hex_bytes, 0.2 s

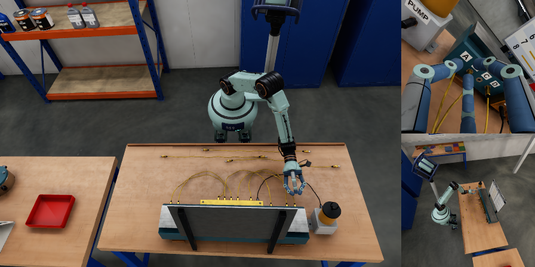R 336 1204 579, -2 17 -99, -96 -27 -3, 19, tips 0 -17 147, 15 8 146, -15 9 147. Base. Camera 1310, -8 78 62, 100 10 0

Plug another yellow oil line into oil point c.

8C580078485B7EA7C8DD6800800800800800800800800800800800800
